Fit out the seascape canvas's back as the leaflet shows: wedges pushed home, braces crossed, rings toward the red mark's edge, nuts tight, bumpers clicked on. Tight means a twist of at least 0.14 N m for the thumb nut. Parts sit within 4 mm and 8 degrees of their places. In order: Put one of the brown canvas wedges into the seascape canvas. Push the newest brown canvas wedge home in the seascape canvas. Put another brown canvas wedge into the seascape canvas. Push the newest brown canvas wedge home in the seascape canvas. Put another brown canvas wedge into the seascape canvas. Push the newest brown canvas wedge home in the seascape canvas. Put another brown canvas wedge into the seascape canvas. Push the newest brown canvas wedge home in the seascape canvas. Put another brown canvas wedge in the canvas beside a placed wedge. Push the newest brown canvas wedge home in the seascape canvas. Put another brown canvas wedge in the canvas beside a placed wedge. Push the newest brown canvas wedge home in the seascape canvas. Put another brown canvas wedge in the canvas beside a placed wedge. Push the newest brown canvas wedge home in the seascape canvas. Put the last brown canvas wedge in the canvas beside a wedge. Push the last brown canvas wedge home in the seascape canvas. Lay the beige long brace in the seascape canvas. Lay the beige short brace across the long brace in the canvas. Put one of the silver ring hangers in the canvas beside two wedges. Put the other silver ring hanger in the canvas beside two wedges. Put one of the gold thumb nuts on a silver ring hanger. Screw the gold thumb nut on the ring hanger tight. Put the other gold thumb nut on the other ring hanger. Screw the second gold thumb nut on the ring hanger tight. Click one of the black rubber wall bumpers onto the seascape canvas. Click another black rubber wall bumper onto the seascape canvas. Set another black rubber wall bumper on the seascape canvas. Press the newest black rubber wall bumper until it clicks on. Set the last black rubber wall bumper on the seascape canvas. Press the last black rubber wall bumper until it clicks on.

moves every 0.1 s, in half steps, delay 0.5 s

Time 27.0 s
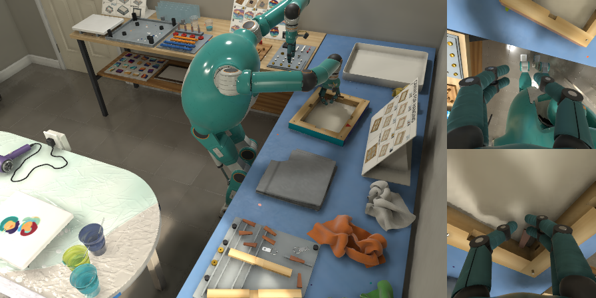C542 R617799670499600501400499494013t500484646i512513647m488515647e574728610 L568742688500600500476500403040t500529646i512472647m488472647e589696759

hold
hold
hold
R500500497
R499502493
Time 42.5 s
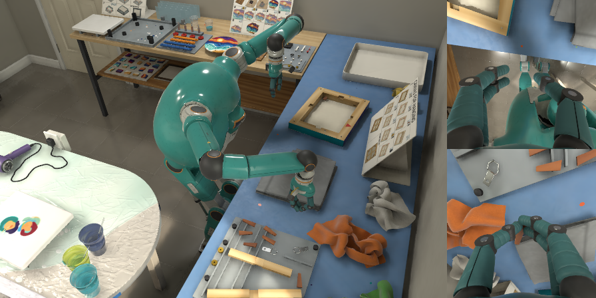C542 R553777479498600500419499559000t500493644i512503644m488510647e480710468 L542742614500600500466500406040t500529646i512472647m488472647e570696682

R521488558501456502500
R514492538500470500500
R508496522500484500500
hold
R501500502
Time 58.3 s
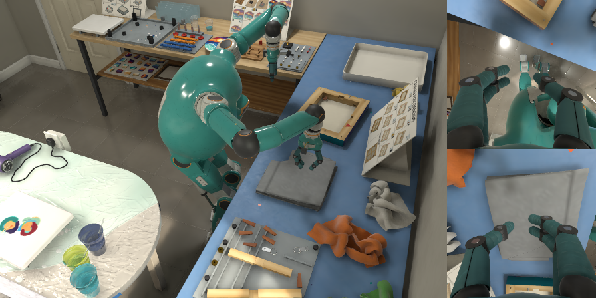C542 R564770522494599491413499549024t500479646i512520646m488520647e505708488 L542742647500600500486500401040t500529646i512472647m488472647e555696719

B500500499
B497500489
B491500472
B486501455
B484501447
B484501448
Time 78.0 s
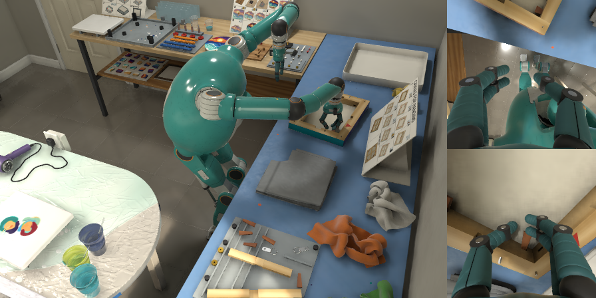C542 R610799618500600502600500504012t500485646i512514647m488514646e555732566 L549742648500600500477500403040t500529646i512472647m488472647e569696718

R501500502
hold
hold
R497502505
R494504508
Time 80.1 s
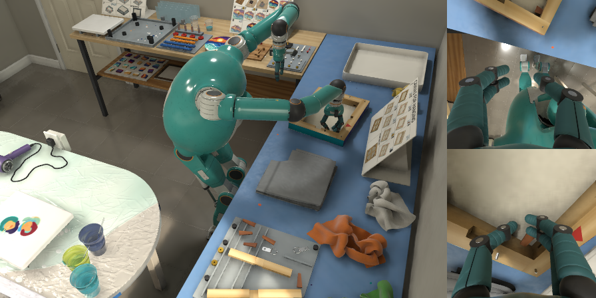C542 R610800614500600501600500505012t500485646i512514647m488514646e555733564 L549742648500600500477500403040t500529646i512472647m488472647e569696718

Rm500498500
Rt500496500i500504500m500502500
R500498503t500494500i500506500m500505500
R498490504m500506500
R498474507500502500500
R498458504500506500500i500502500m500501500
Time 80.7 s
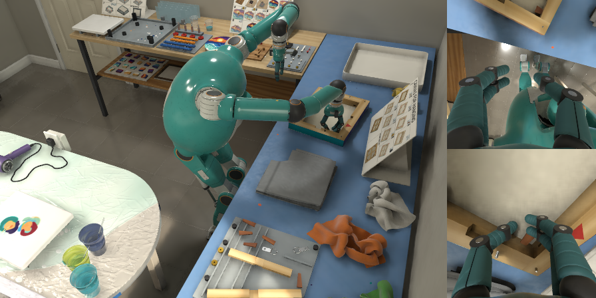C542 R610800614500600501600500505013t500485646i512514647m488515647e555733563 L549742648500600500477500403040t500529646i512472647m488472647e569696718

R491448489500518500500
R484446469502534499500
R476456441500554497500
R469468421500568497500
R465478406503576497500
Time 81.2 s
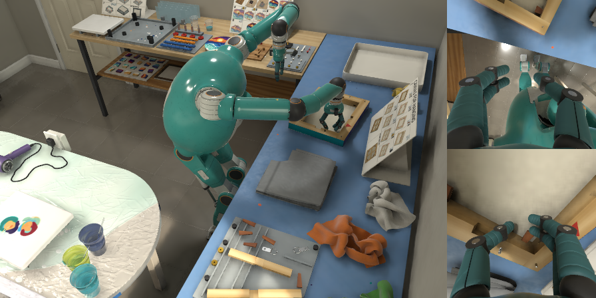C542 R609796614500600501600500504024t500479646i512519647m488521647e555731563 L549742648500600500477500403040t500529646i512472647m488472647e569696718

R464482402503582497500
R461484399500584497500
R462484401499584498500
R462484401499584498500
R462484401499584498500e447478432
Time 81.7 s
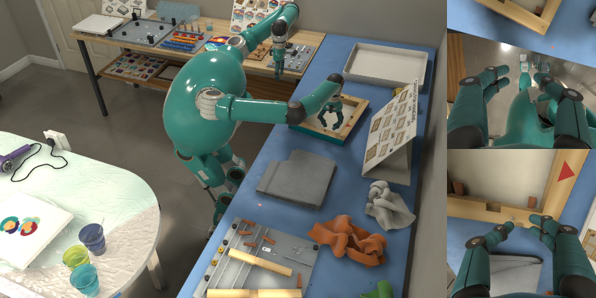C542 R603784600503600501591498459024t500479646i512520647m488520647e553724547 L549742648500600500477500403040t500529646i512472647m488472647e569696718

R462484401499584498500e445476439
R464482402497584500500
R462482401496584498500
R462484401496582498500
R462484401497584500500
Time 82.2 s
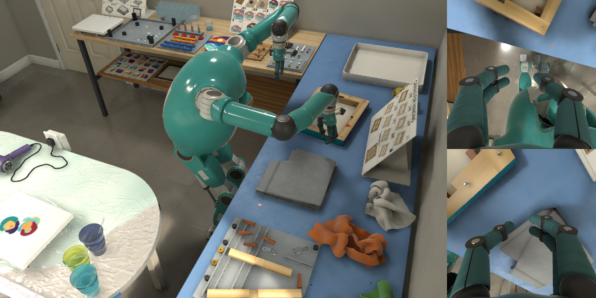C542 R593780572506600498533496406024t500479646i512520647m488520647e540720521 L549742648500600500477500403040t500529646i512472647m488472647e569696718

R462484401497584500500
R462484401496584501500
R464482402496582501500e448480476
R469484411497574503500
R473486426498562501500
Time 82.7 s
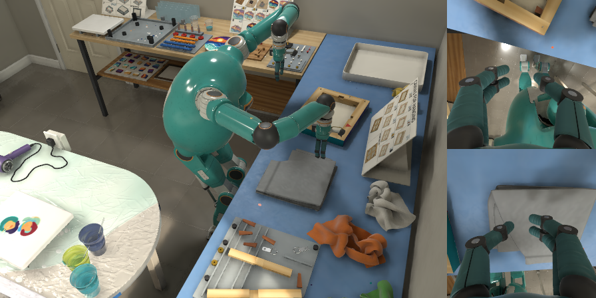C542 R583775544503600492455494411024t500479646i512520647m488520647e523715505 L549742648500600500477500403040t500529646i512472647m488472647e569696718

R480494446498544501500
R487494466498528501500
R495498485498514501500
R500500497
hold
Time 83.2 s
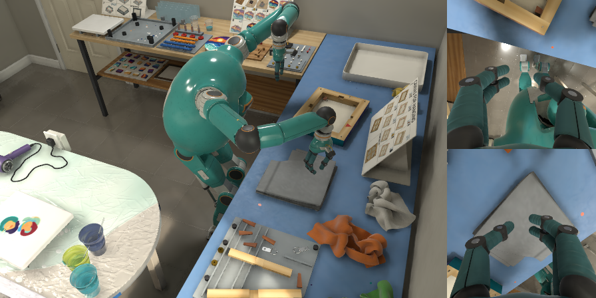C542 R574771518495599490406492466024t500479646i512520647m488520647e508711497 L549742648500600500477500403040t500529646i512472647m488472647e569696718

R500500500
B500500499
B498500490
B494500475
B490500458
B488500446
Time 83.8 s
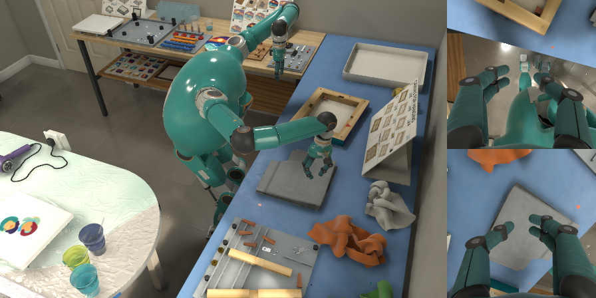C542 R571770511492599491402491484024t500479646i512520647m488520647e504710496 L549742648500600500477500403040t500529646i512472647m488472647e569696718

B486501438
B486501437
B488501442
B490501453
B493500467
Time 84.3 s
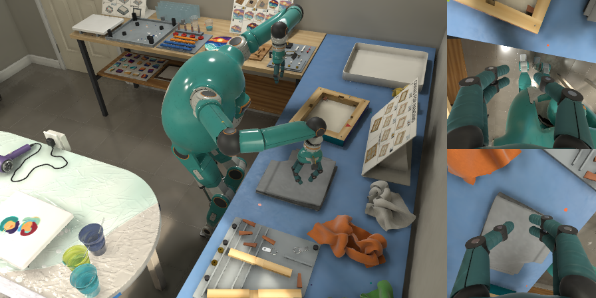C542 R557770503491599491401491493024t500479646i512520647m488520647e492710494 L548742641500600500468500405040t500529646i512472647m488472647e573696712

B497500485
hold
hold
hold
hold
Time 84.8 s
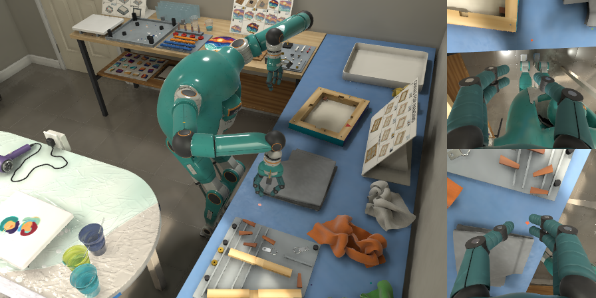C542 R521770490490599493401491515024t500479646i512520647m488520647e455710495 L541742627500600500448500414040t500529646i512472647m488472647e582696689

hold
hold
hold
R496502495498510501500t500499500i500501500m500501500
R491502489498522501500
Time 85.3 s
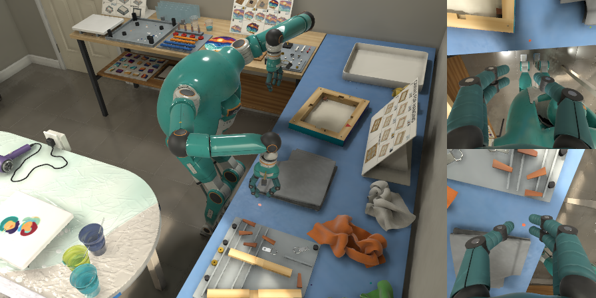C542 R519770489490599493402491516024t500479646i512520647m488520647e451710496 L541742626500600500447500415040t500529646i512472647m488472647e582696686

R482504482498538504500
R475508474498556507500
R470510468498570507500
R466510463499578508500
R462514462499576508500
R461522460501566507500
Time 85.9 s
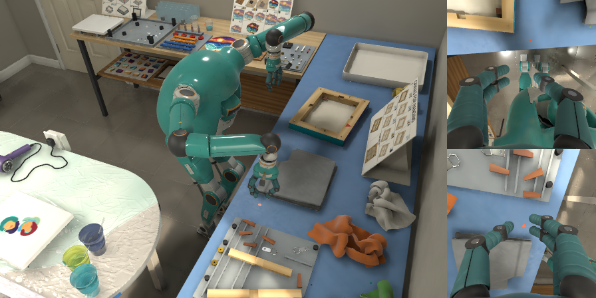C542 R518770488489599494403491524025t500478646i512521647m488521647e450710496 L541742626500600500447500415040t500529646i512472647m488472647e582696686

R459530458502550506500
R461538460501532504500
R466542463498516501500
R471540469
R478530477500500500500
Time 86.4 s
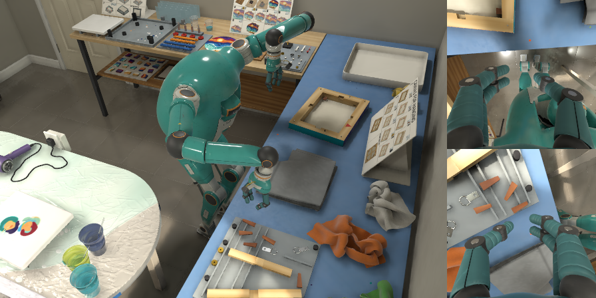C542 R510773479480598503439485577026t500478646i512521647m488521647e449712495 L541742626500600500447500415040t500529646i512472647m488472647e582696686

R485520486
R495510494
R499502498
hold
hold
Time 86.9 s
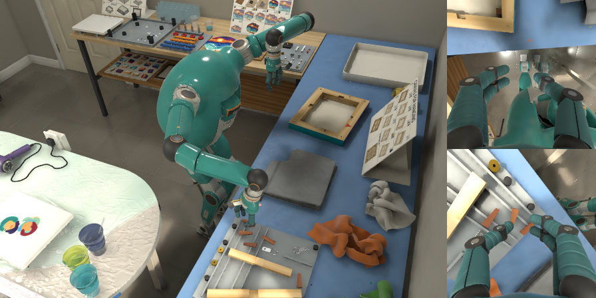C542 R500783469479597510463483591026t500478646i512521647m488521647e445715495 L541742626500600500447500415040t500529646i512472647m488472647e582696686

R500514500
R500528500e503502500
R500538497500498500500
R502540499499498498500
R500536500
R500524500
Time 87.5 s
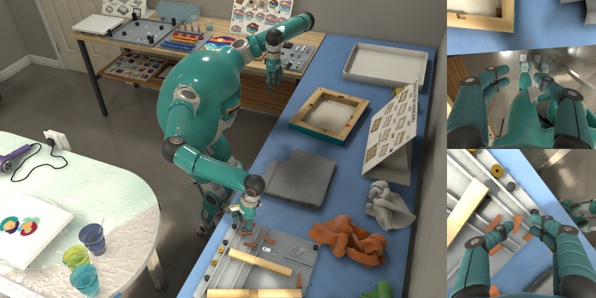C542 R498786467479597510463483591026t500478646i512521647m488521647e444716495 L541742626500600500447500415040t500529646i512472647m488472647e582696686

R500514500
R500508500
hold
hold
R500500500
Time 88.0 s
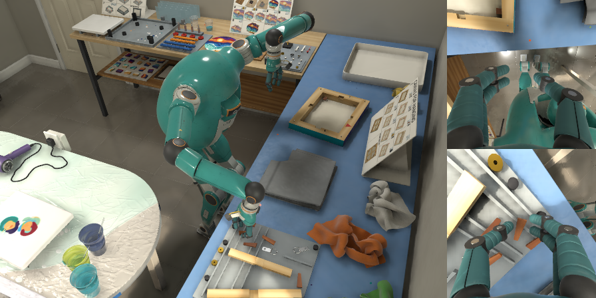C542 R498795467479597509462483591026t500478646i512521647m488521647e445719494 L541742626500600500447500415040t500529646i512472647m488472647e582696686

hold
Rt500505500i500495500m500495500
Rm500494500
Rt500505500i500495500m500494500
Rt500505500i500494500m500494500
Rt500505500i500495500m500494500
Rt500505500i500494500m500494500
Rt500505500i500494500m500494500
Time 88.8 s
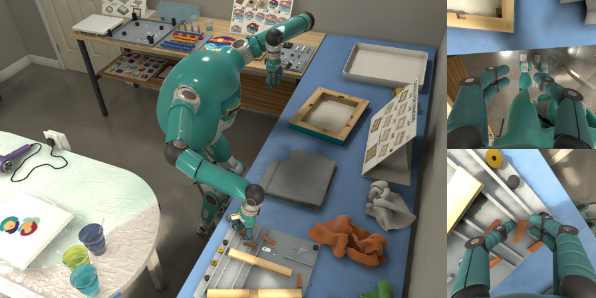C542 R498797467479597509462483591024t500479646i512520647m488520647e446720494 L541742626500600500447500415040t500529646i512472647m488472647e582696686

Rt500503500i500494500m500498499
Rt500500499i500494500
Rt500503499i500498499m500496499
Rt500506497i500497498m500493498
Rt500506498
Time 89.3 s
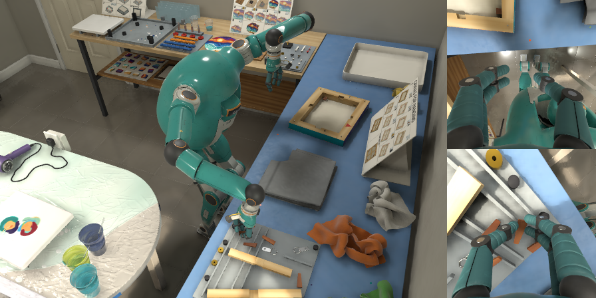C542 R498797467479597509462483591008t500487646i512512647m488512647e446720494 L541742626500600500447500415040t500529646i512472647m488472647e582696686

Rt500505498
Rt500505498i500499499m500493497
R500498500i500498499
R500490500t500506498m500492497
R503474500
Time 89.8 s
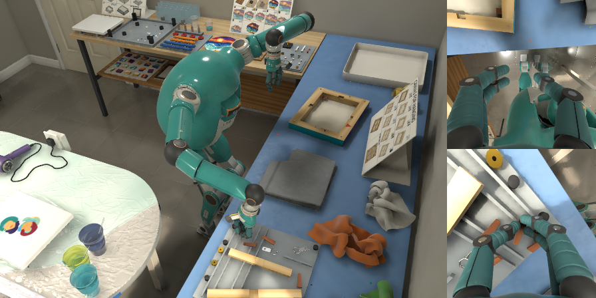C542 R498797467479597509462483591000t500491645i512505646m488509647e446720494 L541742626500600500447500415040t500529646i512472647m488472647e582696686

R507458505t500503499i500501500m500494498
R520450517500502500500t500501499i500502501m500495498
R536448530500504500500
R552456545499504498500
R566466556500506497500
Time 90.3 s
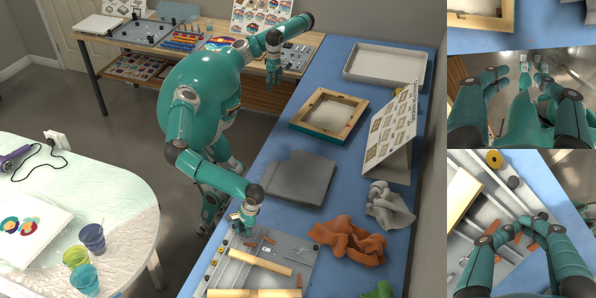C542 R498796467479597509462483591000t500492644i512504645m488509647e446719494 L541742626500600500447500415040t500529646i512472647m488472647e582696686

R576474564500508497500
R580478566500508497500
R578480567500508497500e555490509
R580478569499508496500e562490511
R580478569499508496500
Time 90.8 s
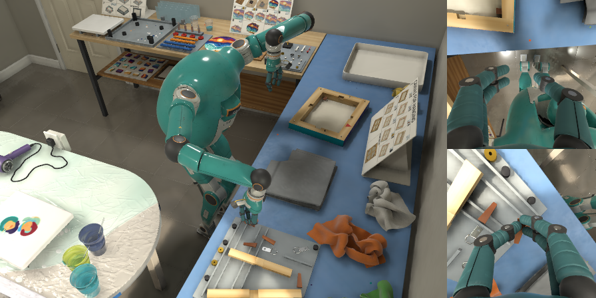C542 R505784473480598509464484592000t500492644i512505645m488508647e448716495 L541742626500600500447500415040t500529646i512472647m488472647e582696686

R581480567499508496500
R580480566499508496500
R578480567499508496500
R570480561500506497500
R558484550500506497500
